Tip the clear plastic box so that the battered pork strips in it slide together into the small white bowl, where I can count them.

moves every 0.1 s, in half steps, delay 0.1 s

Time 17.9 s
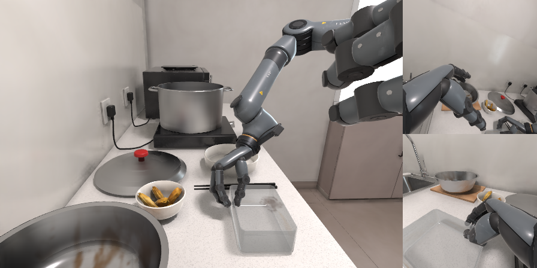C519 R520583364506582442402493480008t517535622i525560624m506559624r487556620e579490453 L535505286476553582597517517096t517513622i529394624m506393625r482393621e634548261

R498456512r499509501
R500444516500500498500t500497500i500502500m500503500
R504434524t500492500i501507500m500507500r499508500
R512430526t500487500i501512500m500512500r499511500
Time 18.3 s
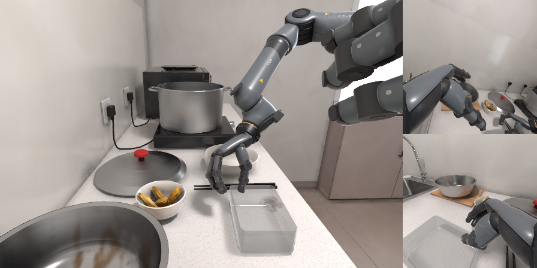C519 R520573367506582442402494480030t517524623i526570624m506571624r485570621e581476454 L535505286476553582597517517096t517513622i529394624m506393625r482393621e634548261

R523434529t500486500i501513500m500513500r499512500
R529444530r499509500
R533454527
R530466524
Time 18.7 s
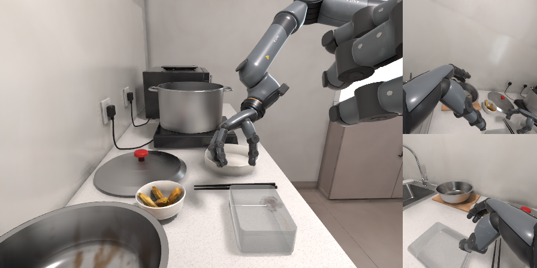C519 R524560373506582443402494481057t517510623i527583624m506584624r484583621e586465457 L536505286476553582597517517096t517513622i529394624m506393625r482393621e634548261

R525474518r500501500
R518482511
hold
hold
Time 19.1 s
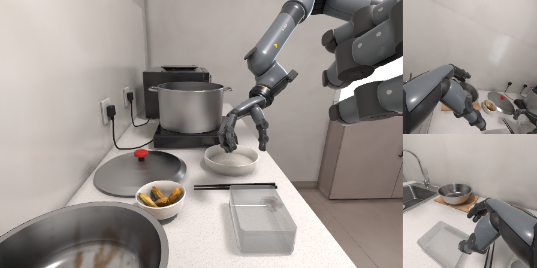C519 R530554378506582443402494481059t517508623i527584624m506585624r484585621e592458460 L536505286476553582597517517096t517513622i529394624m506393625r482393621e634548261

hold
hold
hold
hold
